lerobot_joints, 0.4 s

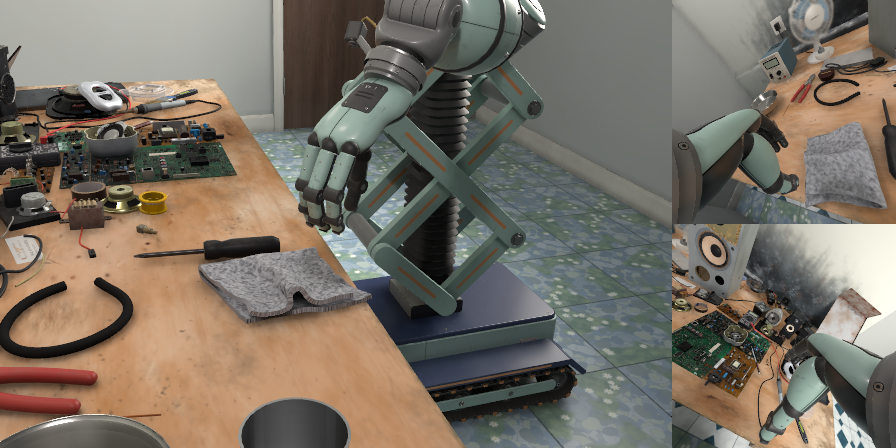R joints 97 16 -77 107 -117 102 -95, 506 31 278, 0 0 -100, 100 0 0, 96, tips 15 -12 123, 21 106 124, 4 106 125, -13 107 122. L joints 46 64 -7 42 53 -63 -4, 511 801 120, 5 -3 -100, -81 -58 -2, 45, tips 16 -18 124, 21 -78 125, 4 -79 125, -13 -79 122. Torso joints 286. Camera 721 1451 404, -28 -87 -41, -95 30 2
{"right_j1.pos": 97.2, "right_j2.pos": 15.5, "right_j3.pos": -76.7, "right_j4.pos": 107.4, "right_j5.pos": -117.3, "right_j6.pos": 102.1, "right_j7.pos": -94.6, "right_grip.pos": 100, "right_thumb_x.pos": 14.9, "right_thumb_y.pos": -12.0, "right_thumb_z.pos": 123.1, "right_index_x.pos": 21.1, "right_index_y.pos": 105.6, "right_index_z.pos": 124.2, "right_middle_x.pos": 3.9, "right_middle_y.pos": 106.3, "right_middle_z.pos": 125.3, "right_ring_x.pos": -12.6, "right_ring_y.pos": 106.7, "right_ring_z.pos": 121.6, "left_j1.pos": 46.0, "left_j2.pos": 64.4, "left_j3.pos": -6.8, "left_j4.pos": 42.1, "left_j5.pos": 52.9, "left_j6.pos": -63.5, "left_j7.pos": -4.4, "left_grip.pos": 47, "left_thumb_x.pos": 15.5, "left_thumb_y.pos": -18.5, "left_thumb_z.pos": 124.2, "left_index_x.pos": 21.2, "left_index_y.pos": -77.9, "left_index_z.pos": 125.3, "left_middle_x.pos": 4.2, "left_middle_y.pos": -78.7, "left_middle_z.pos": 125.0, "left_ring_x.pos": -12.8, "left_ring_y.pos": -79.3, "left_ring_z.pos": 121.6, "t1.pos": 285.8}

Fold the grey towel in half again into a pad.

{"right_j1.pos": 97.2, "right_j2.pos": 15.6, "right_j3.pos": -76.7, "right_j4.pos": 107.4, "right_j5.pos": -117.3, "right_j6.pos": 102.1, "right_j7.pos": -94.6, "right_grip.pos": 100, "right_thumb_x.pos": 14.9, "right_thumb_y.pos": -12.0, "right_thumb_z.pos": 123.1, "right_index_x.pos": 21.1, "right_index_y.pos": 105.6, "right_index_z.pos": 124.2, "right_middle_x.pos": 3.9, "right_middle_y.pos": 106.3, "right_middle_z.pos": 125.3, "right_ring_x.pos": -12.6, "right_ring_y.pos": 106.7, "right_ring_z.pos": 121.6, "left_j1.pos": 38.3, "left_j2.pos": 63.8, "left_j3.pos": -3.7, "left_j4.pos": 48.0, "left_j5.pos": 47.8, "left_j6.pos": -59.0, "left_j7.pos": 17.9, "left_grip.pos": 50, "left_thumb_x.pos": 15.0, "left_thumb_y.pos": -15.1, "left_thumb_z.pos": 124.6, "left_index_x.pos": 20.8, "left_index_y.pos": -77.8, "left_index_z.pos": 125.3, "left_middle_x.pos": 4.1, "left_middle_y.pos": -79.0, "left_middle_z.pos": 125.5, "left_ring_x.pos": -12.8, "left_ring_y.pos": -79.1, "left_ring_z.pos": 121.6, "t1.pos": 285.8}
